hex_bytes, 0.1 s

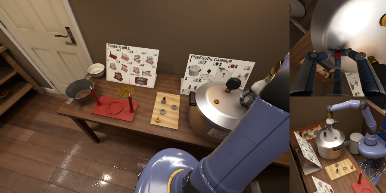R 502 477 338, 1 100 1, -15 0 99, 16, tips 0 -16 146, 13 8 146, -14 8 145. Base. Camera 735, 0 78 63, 100 0 0

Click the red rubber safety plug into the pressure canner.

806800812800800800FDF800800800800800800800800800800800800
